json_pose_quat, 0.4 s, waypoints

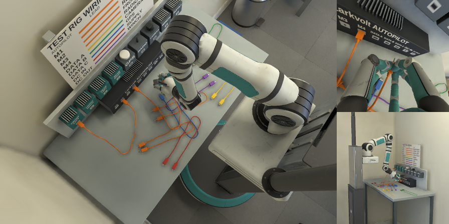R 513 21 942, 74 -21 -64, -44 -87 -22, 8, tips 0 -12 140, 5 -2 136, 7 8 139, -3 14 141, -12 -11 141. Base. Camera 192 420 2126, 16 -24 -96, -79 -61 2
{"arm": {"position": [0.513, 0.021, 0.942], "rotation": [0.003, -0.869, 0.256, -0.423], "gripper": 0.008, "thumb": [0.000, -0.012, 0.140], "index": [0.005, -0.002, 0.136], "middle": [0.007, 0.008, 0.139], "ring": [-0.003, 0.014, 0.141], "little": [-0.012, -0.011, 0.141]}, "base": [0.000, 0.000, 0.000]}

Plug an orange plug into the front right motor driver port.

{"arm": {"position": [0.528, 0.155, 0.987], "rotation": [0.029, -0.876, 0.206, -0.434], "gripper": 0.000, "thumb": [0.000, -0.002, 0.133], "index": [-0.007, 0.003, 0.127], "middle": [-0.005, -0.007, 0.127], "ring": [0.005, -0.007, 0.125], "little": [0.008, 0.003, 0.124]}}
